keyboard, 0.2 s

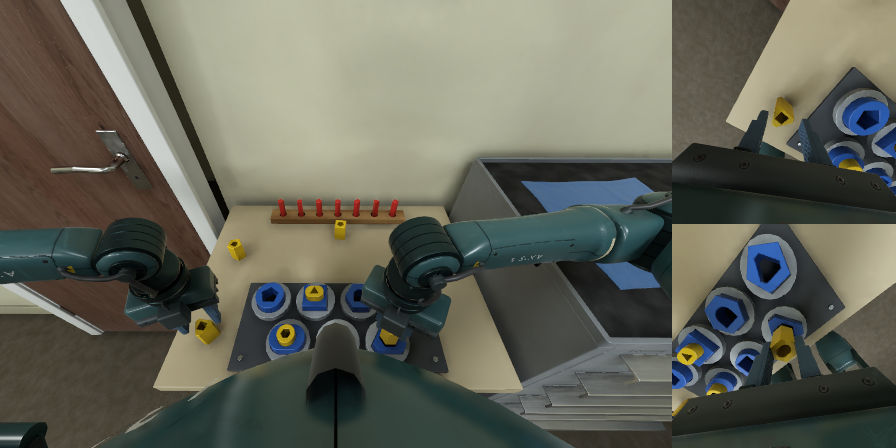R 96 426 171, 1 100 1, 86 0 -50, 30. L -246 448 190, 0 100 0, 93 0 36, 44. Base. Head 0 46. Camera 515, 0 72 70, 100 0 0

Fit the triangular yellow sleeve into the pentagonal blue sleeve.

R> d1 f3 j1 x30
